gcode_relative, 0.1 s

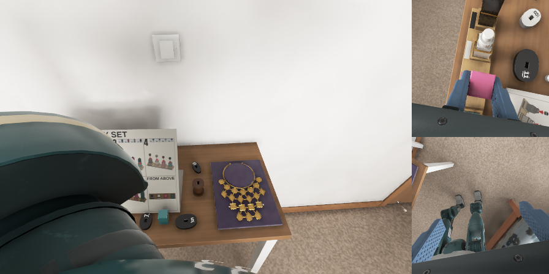R 373 -242 463, 0 0 -100, 0 -100 0, 110. L -53 609 94, -35 36 -86, 72 69 0, 30. Base. Head 42 42. Camera 92 56 672, 55 50 -67, 67 -74 0

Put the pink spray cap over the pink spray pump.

T2 G91 G1 X0.0 Y0.0 Z0.0 A0.0 B0.0 C0.0 S44.0
